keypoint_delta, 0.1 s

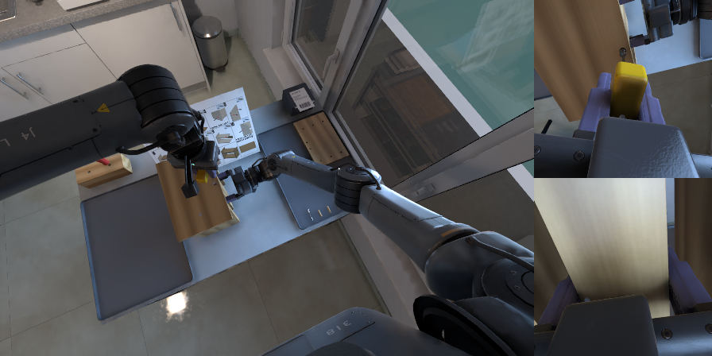R -182 767 214, -92 0 -40, -40 0 92, 74. L -153 539 205, 0 100 0, 100 0 -5, 26. Base. Camera 963, 0 94 33, 100 0 0

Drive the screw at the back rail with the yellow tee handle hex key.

R499500500497500508504500489 L499500499474499501525499499 B500500500
